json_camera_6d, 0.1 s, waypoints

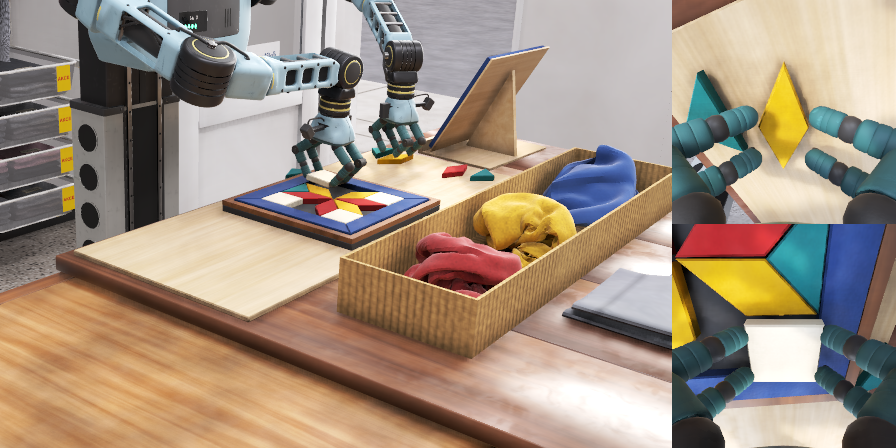R -19 -85 1877, -11 92 38, -81 -31 51, 49, tips 19 -32 117, 19 33 117, -19 32 117, -19 -32 117. L 130 -146 2125, -6 94 33, 56 31 -77, 33, tips 19 24 110, 19 -25 110, -19 -25 109, -19 24 109. Base. Camera 594, 5 -94 -34
{"right": {"position": [-0.019, -0.085, 1.877], "rotation": [-0.582, 0.250, -0.774, -0.805, -0.311, 0.505], "gripper": 0.049, "thumb": [0.019, -0.032, 0.117], "index": [0.019, 0.033, 0.117], "middle": [-0.019, 0.032, 0.117], "ring": [-0.019, -0.032, 0.117]}, "left": {"position": [0.130, -0.146, 2.125], "rotation": [0.828, -0.144, 0.542, 0.558, 0.307, -0.771], "gripper": 0.033, "thumb": [0.019, 0.024, 0.110], "index": [0.019, -0.025, 0.110], "middle": [-0.019, -0.025, 0.109], "ring": [-0.019, 0.024, 0.109]}, "base": [0.000, 0.000, 0.000]}

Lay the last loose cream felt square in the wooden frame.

{"right": {"position": [-0.019, -0.077, 1.881], "rotation": [-0.582, 0.256, -0.772, -0.798, -0.363, 0.481], "gripper": 0.034, "thumb": [0.019, -0.026, 0.115], "index": [0.019, 0.022, 0.114], "middle": [-0.019, 0.022, 0.114], "ring": [-0.019, -0.022, 0.114]}, "left": {"position": [0.130, -0.136, 2.128], "rotation": [0.828, -0.144, 0.542, 0.558, 0.306, -0.772], "gripper": 0.033, "thumb": [0.019, 0.024, 0.110], "index": [0.019, -0.024, 0.109], "middle": [-0.019, -0.024, 0.109], "ring": [-0.019, 0.023, 0.109]}, "base": [0.000, 0.000, 0.000]}
